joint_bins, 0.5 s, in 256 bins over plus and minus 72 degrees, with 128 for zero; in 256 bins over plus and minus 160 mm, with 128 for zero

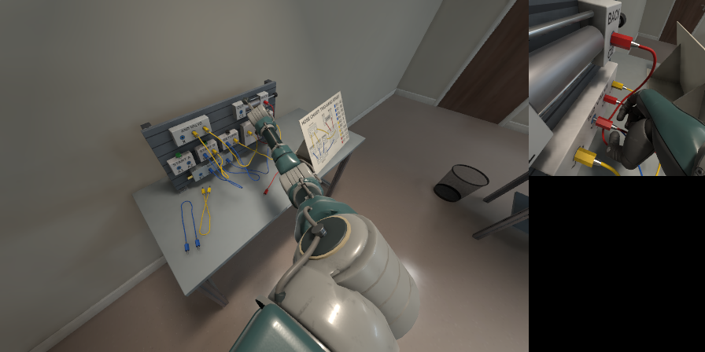R joints 38 41 5 56 -2 -69 84, 600 -659 927, 45 -6 -89, -15 -99 0, 9, tips 18 29 106, 18 65 108, 6 43 72, -10 40 66, -22 40 59. Torso joints 731. Base. Head -51 48. Camera 102 -67 1450, 42 -52 -75, -78 -63 0

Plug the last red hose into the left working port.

127 128 128 129 128 128 128 7 128 132 128 129 124 128 128 128 129 128 128 128 128 128 128 128 128 128 128 128 128
